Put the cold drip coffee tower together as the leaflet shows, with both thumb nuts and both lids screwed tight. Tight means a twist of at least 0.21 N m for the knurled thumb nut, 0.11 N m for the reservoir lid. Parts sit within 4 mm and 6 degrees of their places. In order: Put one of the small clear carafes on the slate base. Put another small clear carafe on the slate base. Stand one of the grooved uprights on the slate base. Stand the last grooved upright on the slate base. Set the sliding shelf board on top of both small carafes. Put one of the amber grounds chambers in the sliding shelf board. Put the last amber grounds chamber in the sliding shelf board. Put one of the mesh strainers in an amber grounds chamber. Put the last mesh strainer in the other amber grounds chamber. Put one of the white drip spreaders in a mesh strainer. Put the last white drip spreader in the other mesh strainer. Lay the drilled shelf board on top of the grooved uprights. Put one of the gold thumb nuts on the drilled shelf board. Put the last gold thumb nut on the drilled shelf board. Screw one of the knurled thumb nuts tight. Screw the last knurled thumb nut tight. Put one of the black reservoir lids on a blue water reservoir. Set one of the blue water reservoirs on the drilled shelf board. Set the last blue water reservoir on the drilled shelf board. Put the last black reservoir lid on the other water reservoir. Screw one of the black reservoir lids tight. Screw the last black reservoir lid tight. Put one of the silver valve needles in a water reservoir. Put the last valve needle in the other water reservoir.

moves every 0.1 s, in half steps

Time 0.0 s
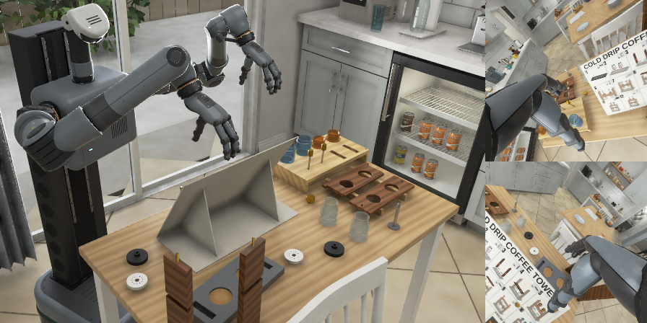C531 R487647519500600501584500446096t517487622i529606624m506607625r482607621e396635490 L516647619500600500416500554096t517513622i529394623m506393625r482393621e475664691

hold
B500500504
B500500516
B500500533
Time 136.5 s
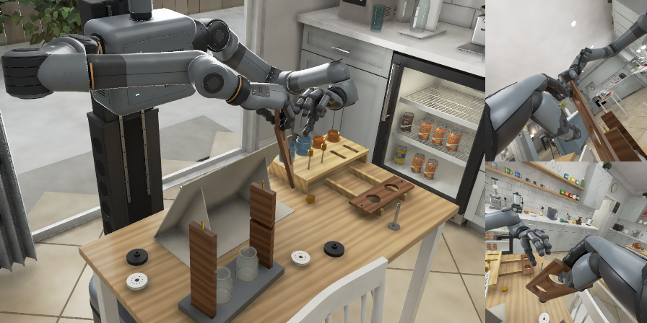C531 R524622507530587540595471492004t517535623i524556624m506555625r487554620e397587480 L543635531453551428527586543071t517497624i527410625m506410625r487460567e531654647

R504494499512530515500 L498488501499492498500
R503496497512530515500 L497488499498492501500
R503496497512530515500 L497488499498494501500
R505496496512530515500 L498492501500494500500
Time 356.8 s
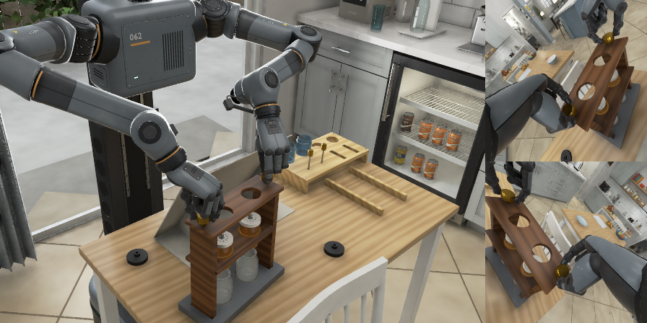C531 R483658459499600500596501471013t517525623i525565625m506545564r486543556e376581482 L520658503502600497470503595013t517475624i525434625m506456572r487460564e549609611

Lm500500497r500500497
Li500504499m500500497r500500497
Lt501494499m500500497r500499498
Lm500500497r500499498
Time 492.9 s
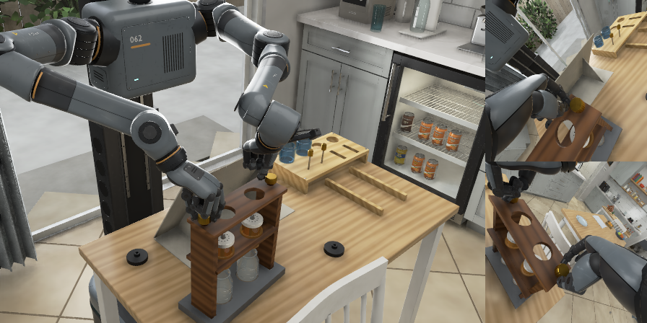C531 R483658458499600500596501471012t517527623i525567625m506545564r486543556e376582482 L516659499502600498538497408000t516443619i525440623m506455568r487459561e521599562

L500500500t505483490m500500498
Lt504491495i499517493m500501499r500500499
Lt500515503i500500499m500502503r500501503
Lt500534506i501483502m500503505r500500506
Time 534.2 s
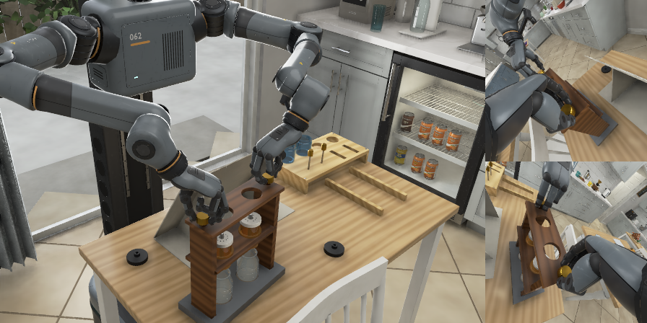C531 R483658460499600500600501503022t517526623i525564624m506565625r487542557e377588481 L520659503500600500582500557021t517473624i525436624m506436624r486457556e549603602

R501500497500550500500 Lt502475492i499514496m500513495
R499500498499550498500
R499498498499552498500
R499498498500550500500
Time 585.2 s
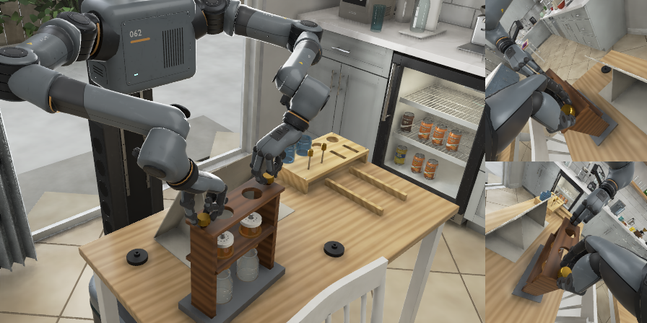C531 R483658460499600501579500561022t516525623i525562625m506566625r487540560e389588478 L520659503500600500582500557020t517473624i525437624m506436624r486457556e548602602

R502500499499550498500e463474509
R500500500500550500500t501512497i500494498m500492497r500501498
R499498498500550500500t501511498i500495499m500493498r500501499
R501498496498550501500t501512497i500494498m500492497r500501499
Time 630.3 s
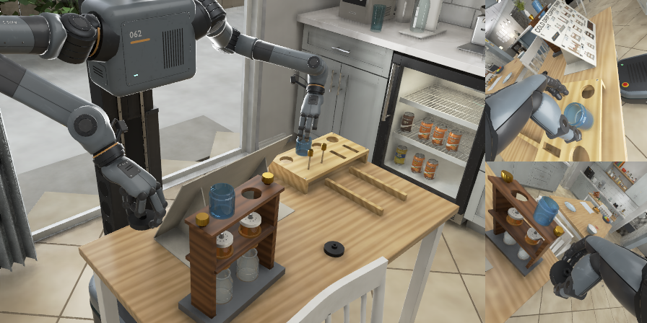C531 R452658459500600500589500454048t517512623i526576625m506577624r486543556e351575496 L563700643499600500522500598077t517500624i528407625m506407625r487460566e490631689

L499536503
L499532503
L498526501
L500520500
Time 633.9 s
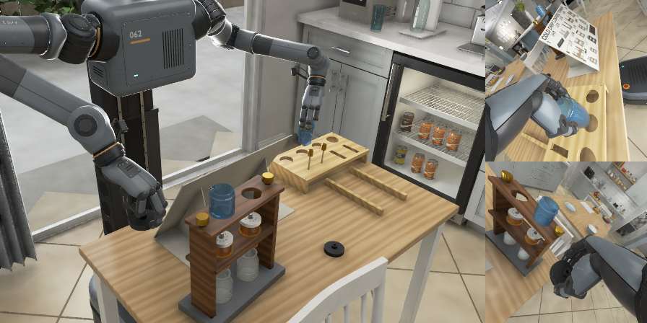C531 R452658459500600500589500454048t516513624i526576625m506577625r486543556e351575496 L563688641500600500522500598049t517487623i526422624m506421624r487458557e489628691

L517416475
L519414464
L519416453
L515426442
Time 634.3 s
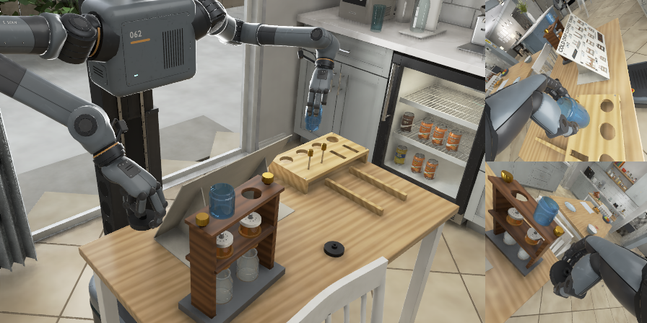C531 R452658459500600500589500454048t517513624i526576625m506577625r486543556e351575496 L567670633500600501522499598049t517487623i526422624m506421624r487458556e495624692

L512438430500502500500e543482491
L506448421500504500500
L504458416500504500500
L502464410498504501500
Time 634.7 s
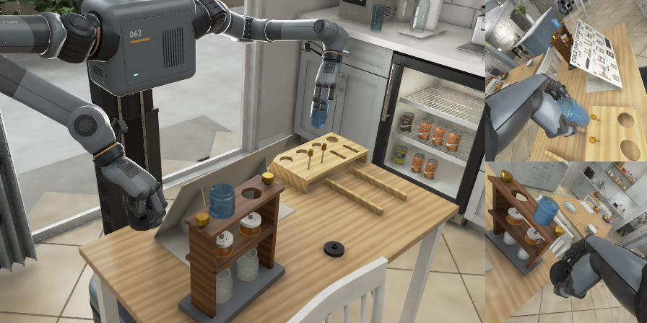C531 R452658459500600500589500454048t517513624i526576625m506577625r486543556e351575496 L569659615500600501524499597049t517487623i526422624m506421624r487458556e505621689

L502466408
L502464410500504500500
L501464413499504498500e560476471
L501464413497504499500
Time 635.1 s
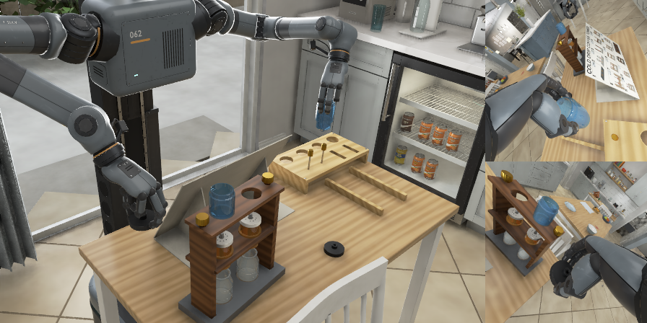C531 R452658459500600500589500454048t517513624i526576625m506577625r486543556e351575496 L569652596500600501527499596049t517487623i526422624m506421624r487458556e518617683

L500462411
L500462411498502501500
L497466412500502500500
L493468413499502498500
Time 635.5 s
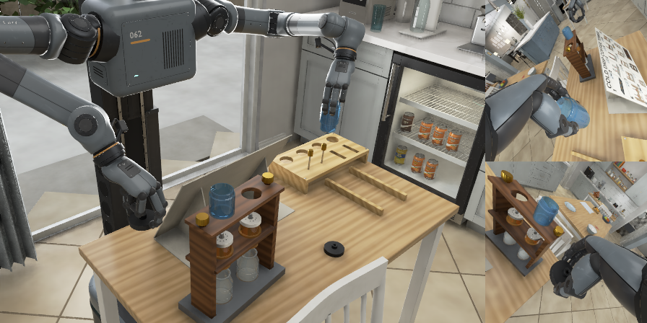C531 R452658459500600500589500454048t517513624i526576625m506577625r486543556e351575496 L569644577500600502529498596049t517487623i526422624m506421624r487458556e530610673

L488470413497502499500
Rt501517498i501492499m499491498 L481472411
L476476409
Ri501492499m499491498 L469480407498498501500
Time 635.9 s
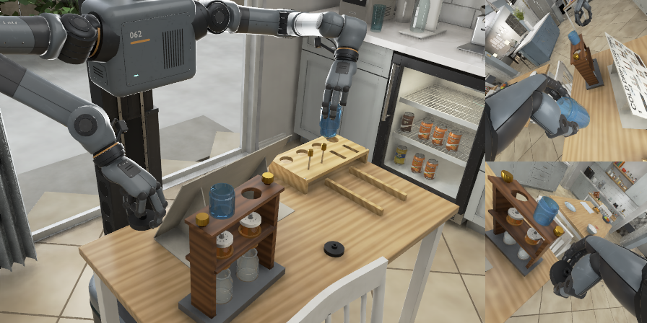C531 R452658459500600500589500454048t517513624i526576625m506577625r486543556e351575496 L565639558500600502529498596049t517487623i526422624m506421624r487458556e540607661

Ri501492499m499491498 L466484408
Ri501492499m499491498 L460486410497496499500
Ri501492499m499491498 L457488413497496499500
Ri501492499m499491498 L453490415497496499500
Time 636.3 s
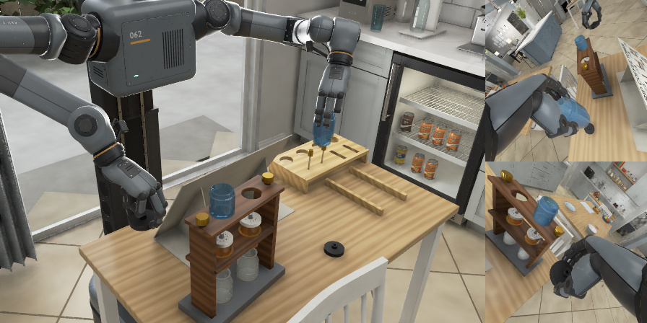C531 R452658459500600500589500454048t517513624i526576625m506577625r486543556e351575496 L558636541500600502527498596049t517487623i526422624m506421624r487458556e546610647

Ri501492499m499491498 L451494415498494501500
Ri501492499m499491498 L449496414498494501500
Ri501492499m499491498 L447494415497494499500
Ri501492499m499491498 L445492416497494499500
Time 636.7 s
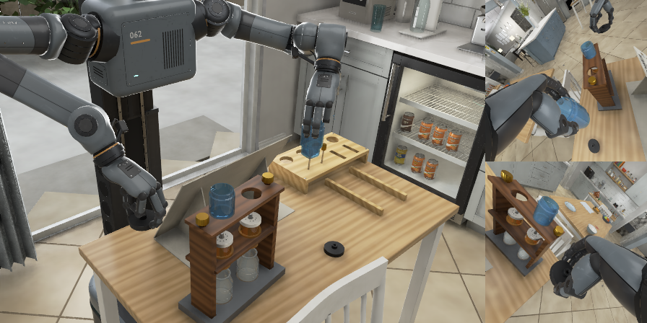C531 R452658459500600500589500454048t517513624i526576625m506577625r486543556e351575496 L546635521500600501522499598049t517487623i526422624m506421624r487458556e549613630

Ri501492499m499491498 L445492416498494501500
Ri501492499m499491498 L447494415498494501500
Ri501492499m499491498 L451496415497494499500
Ri501492499m499491498 L447498417
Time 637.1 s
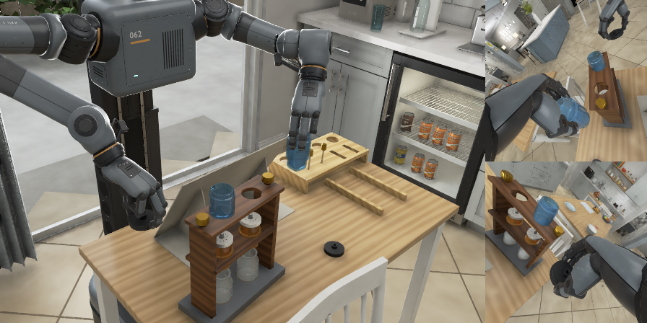C531 R452658459500600500589500454048t517513624i526576625m506577625r486543556e351575496 L535633503500600501517499598049t517487623i526422624m506421624r487458556e548614612

Ri501492499m499491498 L443500422498496501500
Ri501492499m499491498 L437504435498496501500
Ri501492499m499491498 L433508456498496501500
Ri501492499m499491498 L433512477
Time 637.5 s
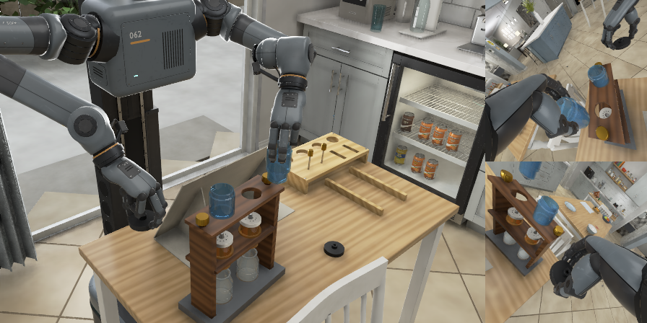C531 R452658458500600500589500454048t517513624i526576625m506577625r486543556e351575496 L522635490500600501515499599049t517487623i526422624m506421624r487458556e544615598

Ri501492499m499491498 L436514493
Ri501492499m499491498 L443516501
Ri501492499m499491498 L452518502
Ri501492499m499491498 L465520504
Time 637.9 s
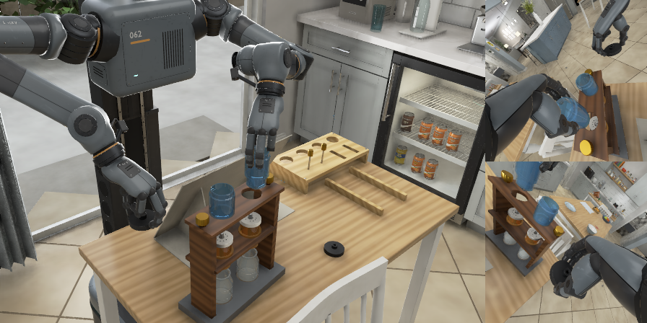C531 R452658459500600500589500454048t517513624i526576625m506577625r486543556e351575496 L511638490500600500515500599049t517487623i526422624m506421624r487458556e542618595

Ri501492499m499491498 L482522502
Ri501492499m499491498 L494520502500500500500
Ri501492499m499491498 L499516503
Ri501492499m499491498 L499512503
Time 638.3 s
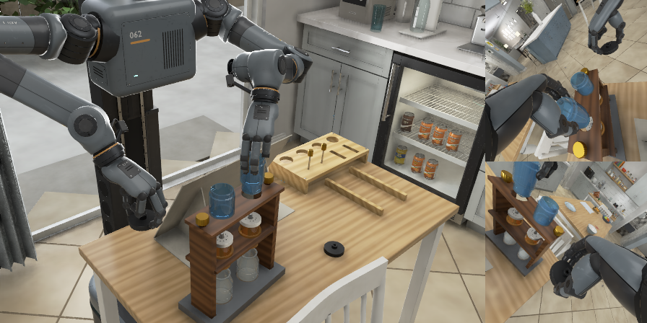C531 R452658459500600500589500454048t517513624i526576625m506577625r486543556e351575496 L509642491500600500515500599049t517487623i526422624m506421624r487458556e541620596

Ri501492499m499491498
Ri501492499m499491498
Ri501492499m499491498
Ri501492499m499491498
Ri501492499m499491498 L501500502
Ri501492499m499491498 L501502504
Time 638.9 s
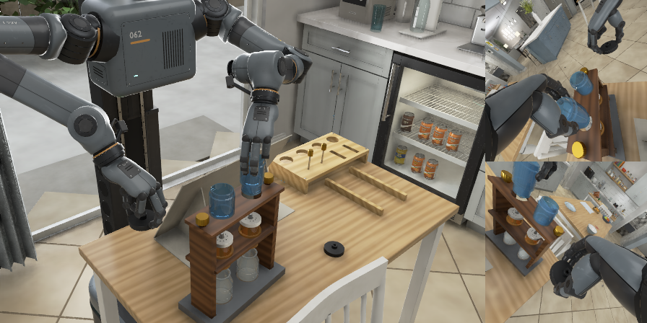C531 R452658459500600500589500454048t517513624i526576625m506577625r486543556e351575496 L509643491500600500515500599049t517487623i526422624m506421624r487458556e541621596

Ri501492499m499491498 L502506506
Ri501492499m499491498 L504508505
Ri501492499m499491498 L501508504
Ri501492499m499491498 L501508502
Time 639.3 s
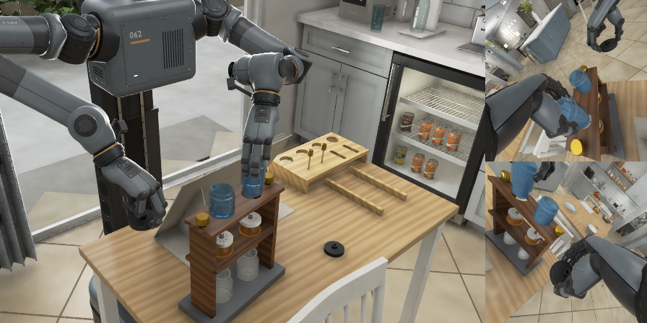C531 R452658459500600500589500454048t517513624i526576625m506577625r486543556e351575496 L510644492500600500515500599049t517487623i526422624m506421624r487458556e541621597

Ri501492499m499491498 L500510500
Ri501492499m499491498 L500512500
Ri501492499m499491498 L499510503
Rt501517498i501491499m499490498 L499510503t500484498i500508499r500499500
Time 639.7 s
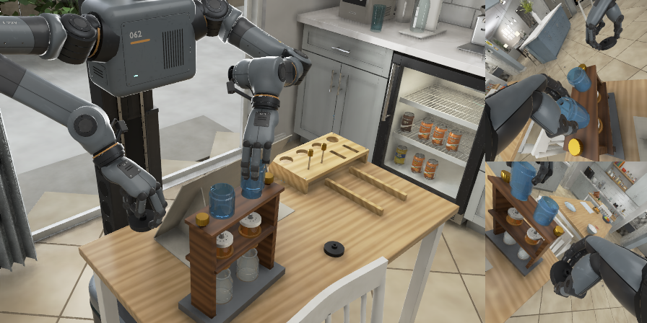C531 R452658458500600500589500454045t516514624i526575625m506577625r486543556e351575496 L510647492500600500515500599046t517485623i526423624m506422624r487458556e541622598

Ri501491499m499490498 L499510503
Ri501492499m499490498 L500510500
Rt501517497i501492498m499490497 L500510500
Ri501492498m499490497 L500512500
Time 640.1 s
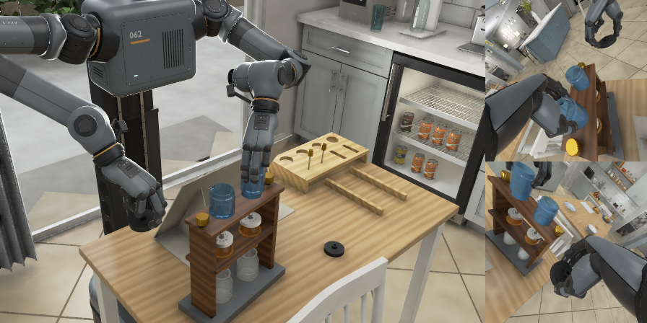C531 R452658459500600500589500454045t516514624i526575625m506576625r486543556e351575496 L509649492500600500515500599046t516485623i526424624m506422624r486457556e540623598

Ri501492498m499490497 L500512500
Ri501492499m499491497 L500510500
Ri501493499m499491497 L498508501
Ri501493499m499491497 L499508503
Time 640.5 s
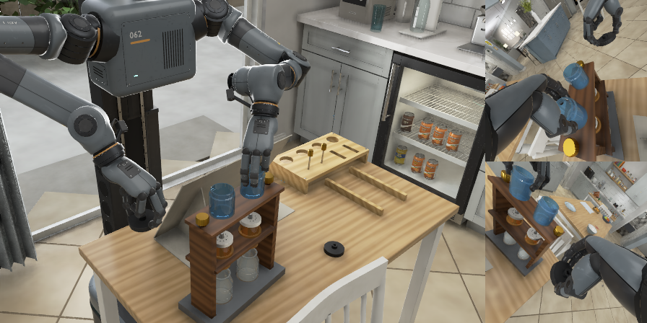C531 R452658459500600500589500454045t516514624i526575624m506576625r486543556e351575496 L509652492500600500515500599046t516485623i526424624m506422624r486457556e540624599

Rt502517498i501492499m499490498 L501508502t502484498m500509499
Rt502516498i501494500m499489498 L500506500t502484498i500507500m500510499
Ri501494499m499488497
Ri501493499m499488497 L501500502
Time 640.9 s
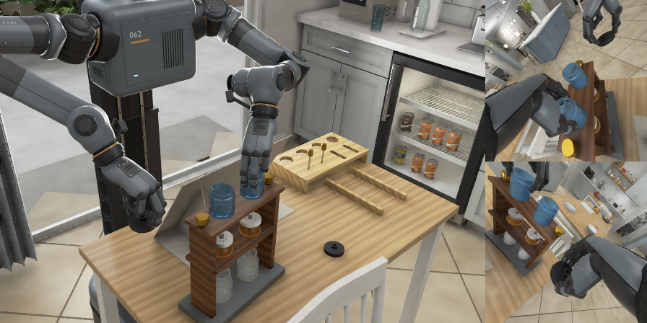C531 R452658459500600500589500454042t516516623i526573625m506577626r486543556e351575496 L509652492500600500515500599043t516484623i526425625m506423625r486457556e540625599

Ri501494499m499488497
Ri501494499m499488497
Ri501494499m499488497
Ri501494499m499488496
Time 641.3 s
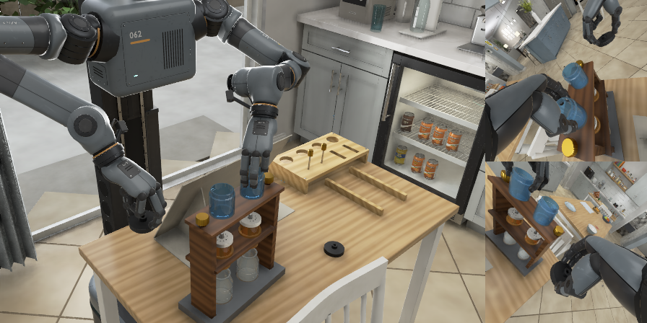C531 R452658459500600500589500454042t517516624i526573625m506577626r486543556e351575496 L509652492500600500515500599043t516484624i526425625m506423625r486457556e540625599

Ri501494499m499488496
Ri501494499m499488496 Lt501491499i500505499m500506499
Ri501494499m499488496 Lt500498500i500501500m500501500
Ri501494499m499488496 Lt500501500i500499500m500499500
Ri501494499m499488496 Lt500501500i500498500m500499500
Ri501494499m499488496 Lt500502500i500498500m500498500
Ri501494499m499488496 Lt500503500i500498500m500498500
